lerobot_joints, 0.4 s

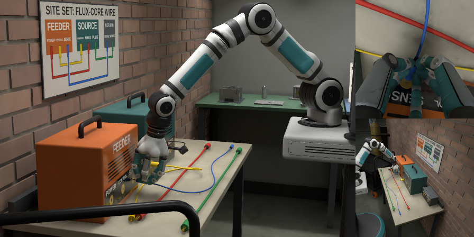R joints -34 39 96 -10 35 -16, 581 316 854, 20 1 -98, 53 84 11, 10, tips 0 -14 145, 13 -3 145, 6 8 143, -6 14 146, -16 -6 146. Torso joints 647. Base. Camera 58 1760 1359, 27 -94 -20, -96 -28 1
{"j1.pos": -33.6, "j2.pos": 39.2, "j3.pos": 96.2, "j4.pos": -10.1, "j5.pos": 35.3, "j6.pos": -15.6, "grip.pos": 7, "thumb_x.pos": 0.0, "thumb_y.pos": -14.0, "thumb_z.pos": 145.2, "index_x.pos": 13.2, "index_y.pos": -2.9, "index_z.pos": 145.1, "middle_x.pos": 5.6, "middle_y.pos": 8.1, "middle_z.pos": 143.3, "ring_x.pos": -6.0, "ring_y.pos": 14.5, "ring_z.pos": 145.8, "little_x.pos": -15.9, "little_y.pos": -6.0, "little_z.pos": 146.0, "t1.pos": 646.6, "forward.pos": 0.0, "left.pos": 0.0, "turn_left.pos": 0.0}

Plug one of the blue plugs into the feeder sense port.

{"j1.pos": -33.9, "j2.pos": 38.3, "j3.pos": 97.8, "j4.pos": -13.3, "j5.pos": 32.3, "j6.pos": -12.7, "grip.pos": 0, "thumb_x.pos": 1.0, "thumb_y.pos": -8.1, "thumb_z.pos": 141.8, "index_x.pos": 5.0, "index_y.pos": -2.0, "index_z.pos": 140.7, "middle_x.pos": 3.6, "middle_y.pos": 4.9, "middle_z.pos": 141.2, "ring_x.pos": -8.7, "ring_y.pos": 3.1, "ring_z.pos": 141.7, "little_x.pos": -6.8, "little_y.pos": 3.8, "little_z.pos": 140.0, "t1.pos": 646.7, "forward.pos": 0.0, "left.pos": 0.0, "turn_left.pos": 0.0}
